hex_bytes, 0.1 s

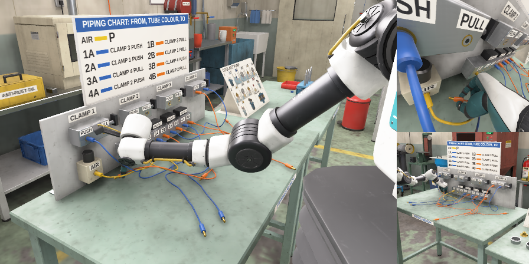R -235 493 852, -25 97 -3, -9 0 100, 1, tips 15 36 124, 16 58 126, 6 45 62, -10 42 57, -22 41 51. Base. Camera 528, 0 38 92, 100 -1 0

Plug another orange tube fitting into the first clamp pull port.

80080578C82D85B882FFF800800800800800800800800800800800800800800800800800800
